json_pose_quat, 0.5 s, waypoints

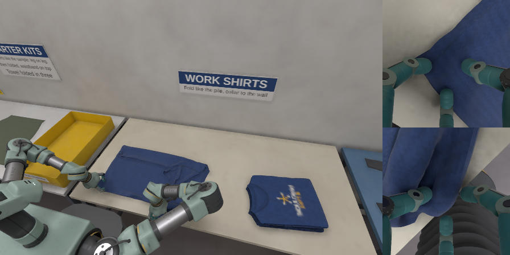R 330 -225 22, 0 0 -100, -98 -18 0, 40, tips 0 -28 147, 24 14 147, -24 14 147. L 418 205 20, 31 0 -95, 94 -14 30, 42, tips 0 29 146, 25 -14 147, -25 -14 146. Base. Camera -67 -540 1045, 72 22 -66, 26 -97 -4
{"right": {"position": [0.330, -0.225, 0.022], "rotation": [0.001, 0.766, -0.642, 0.000], "gripper": 0.040, "thumb": [0.000, -0.028, 0.147], "index": [0.024, 0.014, 0.147], "middle": [-0.024, 0.014, 0.147]}, "left": {"position": [0.418, 0.205, 0.020], "rotation": [0.103, 0.746, 0.648, 0.117], "gripper": 0.042, "thumb": [0.000, 0.029, 0.146], "index": [0.025, -0.014, 0.147], "middle": [-0.025, -0.014, 0.146]}, "base": [0.000, 0.000, 0.000]}

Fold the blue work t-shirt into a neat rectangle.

{"right": {"position": [0.331, -0.224, 0.022], "gripper": 0.026, "thumb": [0.000, -0.020, 0.147], "index": [0.017, 0.010, 0.147], "middle": [-0.018, 0.010, 0.147]}, "left": {"position": [0.419, 0.206, 0.018], "rotation": [0.102, 0.745, 0.648, 0.117], "gripper": 0.030, "thumb": [0.000, 0.022, 0.146], "index": [0.018, -0.011, 0.146], "middle": [-0.020, -0.012, 0.146]}, "base": [0.001, 0.000, 0.000]}
